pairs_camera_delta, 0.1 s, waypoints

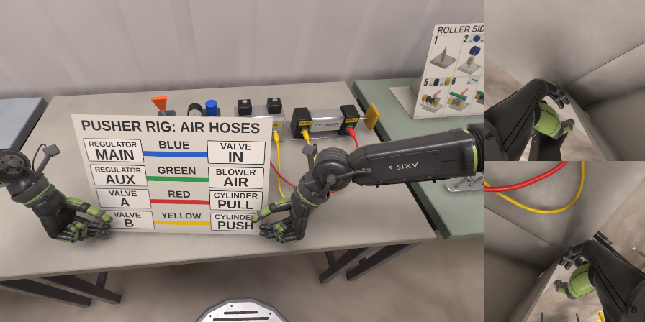R 45 151 569, -88 37 29, 47 70 54, 30, tips 15 24 124, 24 69 125, 6 69 125, -10 40 66, -21 39 60. L -331 152 576, 88 38 28, 47 -70 -54, 29, tips 15 -25 124, 24 -69 125, 6 -69 125, -10 -40 66, -21 -39 60. Base. Camera 602, 0 -61 -79

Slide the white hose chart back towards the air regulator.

R: position x=-2 y=-15 z=+11 rotation rx=+0.2 ry=+0.9 rz=+0.8 thumb thumb_x=+0 thumb_y=+0 thumb_z=+0 index index_x=+0 index_y=+0 index_z=+0 ring ring_x=+0 ring_y=+0 ring_z=+0 little little_x=+0 little_y=+0 little_z=+1 | L: position x=-2 y=-12 z=+9 rotation rx=+0.1 ry=+0.4 rz=+0.7 grip=-1 thumb thumb_x=+0 thumb_y=+0 thumb_z=+0 index index_x=+0 index_y=+0 index_z=+0 middle middle_x=+0 middle_y=+0 middle_z=+0 ring ring_x=+0 ring_y=+1 ring_z=-1 little little_x=+0 little_y=+0 little_z=+0 | base forward=-1 left=+1 turn_left=+0.0
